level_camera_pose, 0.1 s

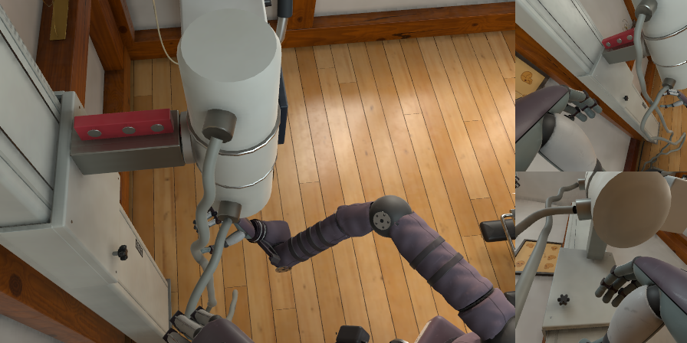R -132 1192 423, -89 -16 -43, -4 -91 42, 60, tips 15 4 140, 21 80 140, 4 79 141, -12 80 136, -27 83 121. L -22 652 73, 0 100 0, 78 0 -63, 114, tips 15 24 137, 21 -109 141, 4 -109 140, -13 -110 136, -28 -111 118. Camera 2114, 1 89 46, 100 -1 0
R467798356411484457496409542060t500500500i500500500m500500500r500500500l500500500 L494663268500600500578500437114t500500500i500500500m500500500r500500500l500500500

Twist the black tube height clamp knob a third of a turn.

done
